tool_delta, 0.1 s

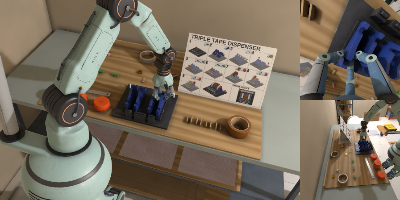R 85 949 1013, 0 100 1, -96 0 30, 5, tips 0 -17 146, 6 5 143, -6 5 144. Base. Camera 1035, 2 69 72, 100 -3 0

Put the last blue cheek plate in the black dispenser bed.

R500500503500500500507t500524484i493485491m508484491 B500500500
